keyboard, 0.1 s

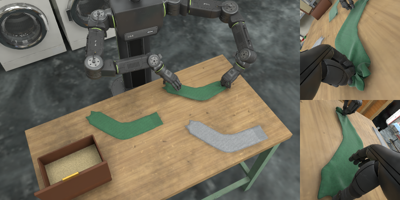R 80 1279 1032, 6 100 -2, 92 -7 -39, 76, tips 13 -5 104, 18 83 106, 3 84 105, -10 84 102, -24 85 88. L 376 1294 1040, -2 100 -1, 85 3 53, 0, tips 17 -47 99, 18 -52 107, 4 -33 99, -10 -38 102, -23 -40 92. Base. Camera 1309, -2 81 59, 100 3 0

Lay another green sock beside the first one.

R> f2 x11 thumb 0 4 0 index 0 -4 0 middle 0 -4 0 ring 0 -4 0 little 0 -3 2
